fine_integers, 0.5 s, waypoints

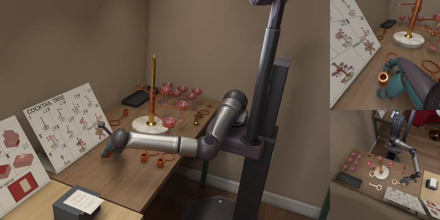R 550 368 29, 57 5 -82, 8 -100 0, 62, tips 15 8 124, 23 85 125, 7 85 125, -10 40 66, -21 39 60. Base. Camera -151 1326 775, 37 -84 -41, -90 -42 6
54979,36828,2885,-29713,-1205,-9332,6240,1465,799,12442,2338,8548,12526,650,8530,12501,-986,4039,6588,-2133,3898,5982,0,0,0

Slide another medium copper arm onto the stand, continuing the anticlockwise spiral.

54987,36828,2892,-29715,-1208,-9331,4661,1471,1561,12440,2336,7598,12526,648,7580,12505,-992,4054,6517,-2118,3899,5991,-3,-11,-4
